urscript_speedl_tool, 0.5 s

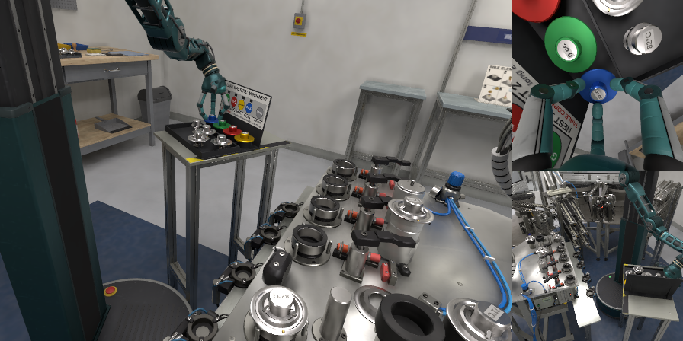R -138 335 1159, 0 100 0, -92 0 39, 45, tips 0 -30 152, 26 15 152, -27 15 152. Base. Camera 338, 4 43 90, 100 -10 0

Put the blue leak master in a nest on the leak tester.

speedl(in_tool([0.000, 0.000, 0.000, 0.00, 0.00, 0.00]), a=5)
rq_move(220)
set_thumb([0.000, 0.022, -0.001])
set_index([-0.022, -0.011, 0.000])
set_middle([0.022, -0.013, 0.000])
set_base([0.000, 0.000, 0.000])
